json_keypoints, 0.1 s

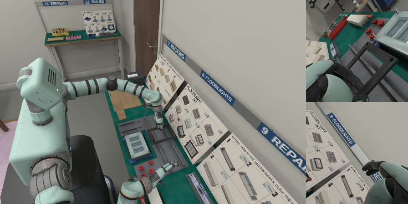R 496 -291 167, 76 0 -65, 64 17 75, 81, tips 13 -27 94, 18 105 94, 3 106 95. L 589 48 72, 1 1 -100, 4 100 1, 9, tips 13 -29 104, 17 -51 105, 4 -51 106. Base. Camera 268 -573 920, 30 68 -67, 93 -38 4
{"right": {"points": [403.9, -290.4, 244.5, 463.6, -299.4, 129.2, 527.6, -282.6, 204.9], "thumb": [12.8, -26.7, 93.5], "index": [18.2, 104.8, 94.1], "middle": [3.2, 105.7, 95.2]}, "left": {"points": [588.7, 47.3, 191.9, 589.9, 62.7, 72.0, 588.8, 33.4, 71.8], "thumb": [12.7, -29.0, 104.1], "index": [16.9, -50.9, 104.9], "middle": [3.8, -51.1, 105.9]}, "base": [0.0, 0.0, 0.000]}

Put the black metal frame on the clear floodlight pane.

{"right": {"points": [404.1, -290.1, 245.0, 463.7, -299.1, 129.7, 527.8, -282.3, 205.4], "thumb": [12.9, -26.7, 93.5], "middle": [3.3, 105.5, 95.6]}, "left": {"points": [570.1, 44.2, 197.3, 569.5, 54.0, 77.3, 571.7, 34.2, 77.4], "thumb": [14.7, -49.0, 96.1], "index": [16.9, -37.9, 100.0], "middle": [4.0, -41.7, 101.8]}, "base": [0.3, -0.2, 0.000]}
